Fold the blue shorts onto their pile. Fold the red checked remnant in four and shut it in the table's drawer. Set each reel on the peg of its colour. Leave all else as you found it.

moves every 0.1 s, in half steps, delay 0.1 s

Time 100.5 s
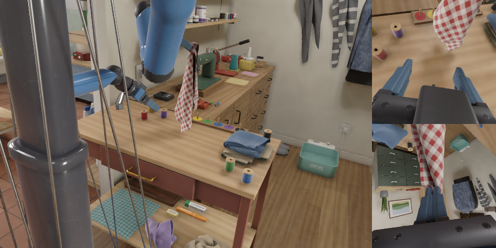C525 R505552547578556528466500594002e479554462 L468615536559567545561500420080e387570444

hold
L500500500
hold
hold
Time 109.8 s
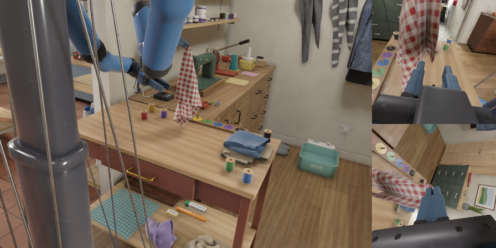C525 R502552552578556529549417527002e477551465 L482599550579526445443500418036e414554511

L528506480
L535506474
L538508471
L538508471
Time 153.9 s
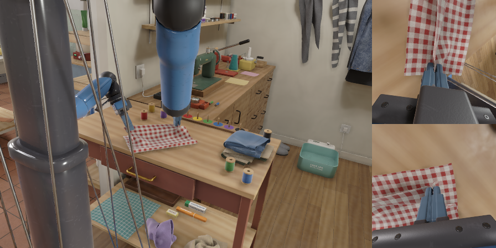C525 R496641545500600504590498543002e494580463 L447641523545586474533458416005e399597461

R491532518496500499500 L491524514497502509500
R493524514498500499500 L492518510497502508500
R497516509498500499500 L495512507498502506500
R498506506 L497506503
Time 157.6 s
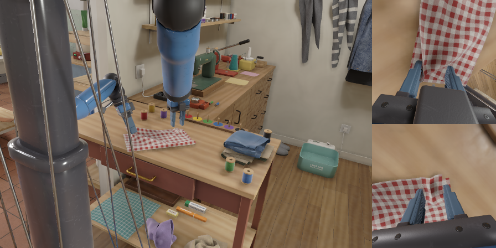C525 R496642551500600500590500543036e495573472 L448644528539591488537472411046e398597460

R500484500
hold
hold
R487500495499500502464 L498500499503500499500
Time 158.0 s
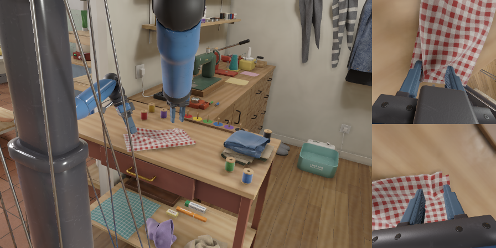C525 R496639551500600500590500543036e495573471 L448644528539591488537472411046e398597460

R473500493498500506500 L496502501504500495500
R464502489497498508500 L493502502505500491500
R458502487497498509500 L490502503508500490500
R450502484494498511500 L490504503508500488500
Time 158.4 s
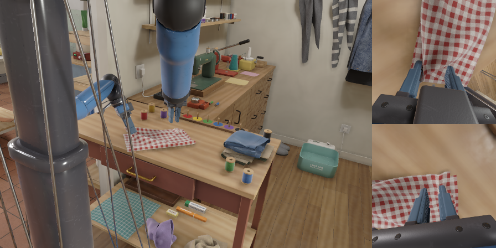C525 R491639550497600499590504544014e493574471 L447645528542590490536473411046e398597458

R445502482493498513500 L490504503509500486500
R442504484495498513500 L490502503509500486500
R443504482495498513500 L491502501509500486500
R445504482495498513500 L490502503508500488500
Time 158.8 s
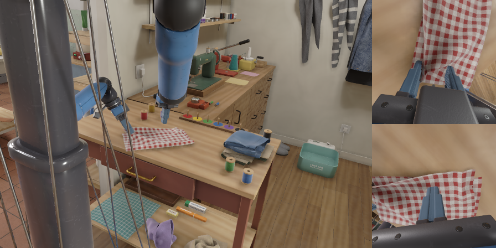C525 R479640546488599495589513545000e490575470 L445646529551586496534476409046e397597453

R448504484496500511500 L492502504508500490500
R454504486497500509500 L495502502505500491500
R460506486497498508500 L496502501504500495500
R467510486498500506500
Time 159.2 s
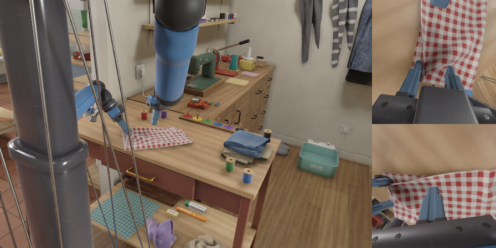C525 R467641542479597491586523545000e487576468 L443646529558581501532478408046e397597450

R469514487498500506500 L498500499501500498500
R474520489
R476522489499500504500 L500500500
R480524491
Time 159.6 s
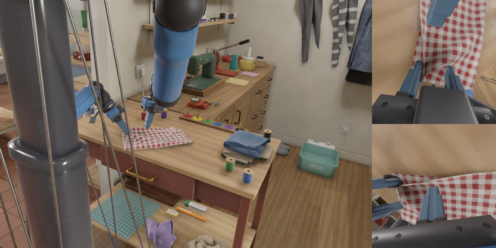C525 R461644540476597490586526545000e486576467 L443646529559581501531478408046e397597450

R487522495499500502500
R492518497
R496516499
R499514497
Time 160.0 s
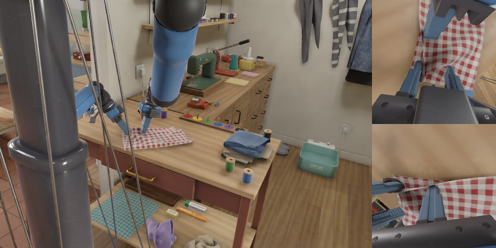C525 R457649539475596489585527545000e485576468 L443646529559581501531478408046e397597450

R499510497
R499506497
hold
hold
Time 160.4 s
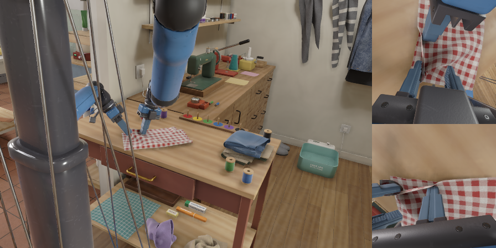C525 R457651538475596489585527545000e484576468 L443646529559581501531478408046e397597450

L497496501
L494492500
L492488499
L492486499
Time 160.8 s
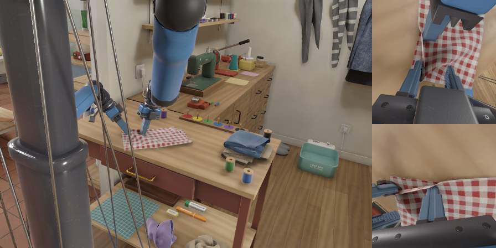C525 R457651538475596489585527545000e484576468 L442645529559581501531478408046e397597450

L489486500
L487486500
L489484500
L489486500
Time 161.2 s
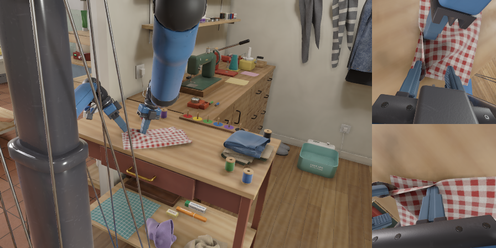C525 R457651538475596489585527545000e484576468 L440642529559581501531478408046e397597449

L492488499
L494492500
L496496501
hold
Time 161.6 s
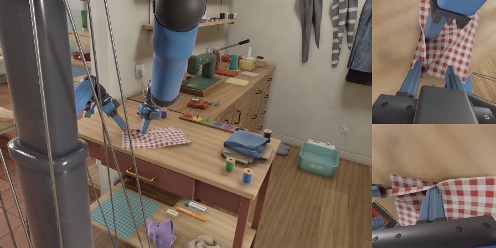C525 R457651538475596489585527545000e484576468 L438640529559580501531478408046e397597449

hold
L496496501
L494492500
L491488501
L491488501
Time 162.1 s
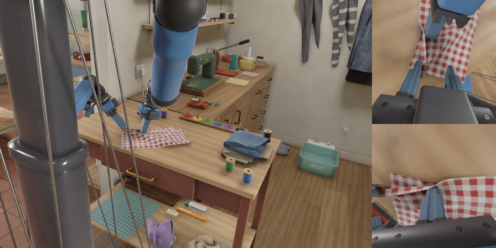C525 R457651538475596489585527545000e484576468 L438639529559580501531478408046e398597449

L492488499
L492490499
L494494500499500502500
hold
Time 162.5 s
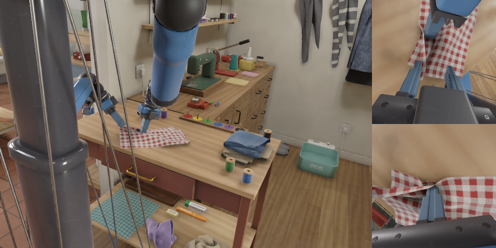C525 R457651538474596489585528545000e484576468 L436637529560580501531478407046e398597449

hold
R503506499 L499498502503502499500
R503508499 L499496504505506493500
L499496504505510491500
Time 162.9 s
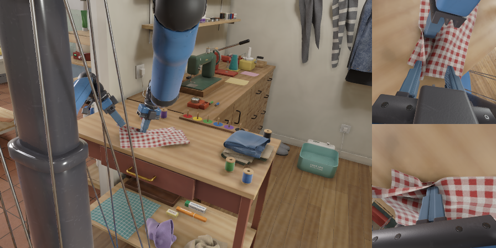C525 R457651538474596489585528545000e484576468 L436636529560580501530478407046e398597449

R503510499 L499494504506512489500
L498492506507514486500
L499492508508514484500
L501492509508514484500
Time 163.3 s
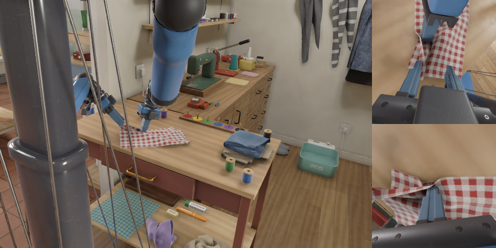C525 R457651538474596489585528545000e484576468 L436635530567574498519480404046e398597451

L500492506508516484500
L500492506510516484500
L500492506510516484500
L500492506508516484500
